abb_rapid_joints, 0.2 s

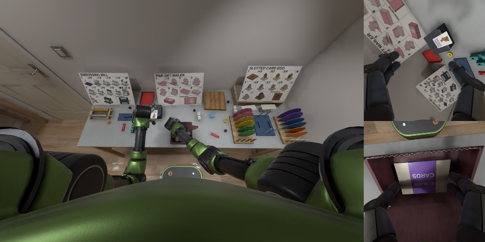R joints -40 14 61 -29 -101 -48, 417 2 60, -1 2 -100, 0 100 2, 96, tips 0 -58 145, 12 55 146, -12 54 146. L joints -4 -8 116 -21 -97 -35, 525 224 266, 69 -10 -72, -50 64 -58, 100, tips 0 59 145, 12 -58 147, -12 -58 147. Torso joints 808. Base. Head 0 64. Camera 95 1 1012, 43 0 -90, 0 -100 0
T_ROB_R: MoveAbsJ [-40.5,13.6,60.7,-28.7,-100.6,-48.3], vmax, fine, tool0;
T_ROB_R: g_MoveTo 95.9;
T_ROB_R: Set_thumb [0.0,-58.3,145.3];
T_ROB_R: Set_index [11.5,55.0,146.5];
T_ROB_R: Set_middle [-11.5,54.4,146.4];
T_ROB_L: MoveAbsJ [-3.6,-7.6,116.3,-20.6,-96.8,-35.1], vmax, fine, tool0;
T_ROB_L: g_MoveTo 99.9;
T_ROB_L: Set_thumb [0.0,59.3,145.3];
T_ROB_L: Set_index [11.5,-57.6,146.7];
T_ROB_L: Set_middle [-11.5,-57.7,146.8];
Set_torso [807.7];
Set_base [0.0,0.0,0.0];
Set_head [-0.1,64.3];

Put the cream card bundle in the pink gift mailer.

T_ROB_R: MoveAbsJ [-40.5,15.8,53.3,-28.3,-95.9,-45.7], vmax, fine, tool0;
T_ROB_R: g_MoveTo 81.2;
T_ROB_R: Set_thumb [0.0,-51.9,146.2];
T_ROB_R: Set_index [11.5,50.9,147.0];
T_ROB_R: Set_middle [-11.5,49.5,147.0];
T_ROB_L: g_MoveTo 100.1;
T_ROB_L: Set_thumb [0.0,59.5,145.3];
T_ROB_L: Set_index [11.5,-57.2,146.8];
T_ROB_L: Set_middle [-11.5,-57.3,146.9];
Set_head [0.0,64.3];
